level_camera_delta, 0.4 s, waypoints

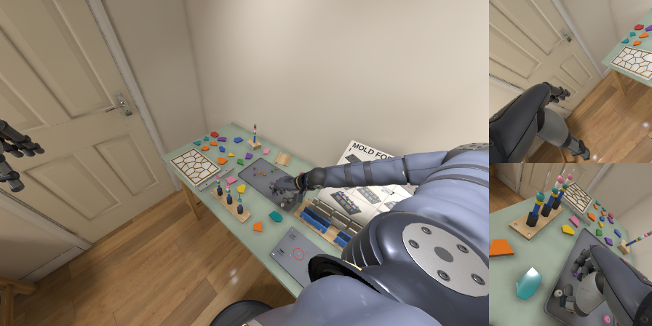R 158 609 416, -2 100 -2, -76 0 65, 12, tips 17 28 106, 17 66 108, 6 43 74, -10 40 66, -21 39 60. L -441 230 235, 0 100 0, 51 0 -86, 96, tips 15 12 123, 21 -106 124, 4 -106 125, -13 -107 122, -28 -104 102. Base. Head -31 44. Camera 669, 0 69 73, 100 0 0

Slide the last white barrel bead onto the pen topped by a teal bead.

R519522496502508497501t500500500i500500500m500500500r500500500l500500500 L500500500 B500500500 E501500
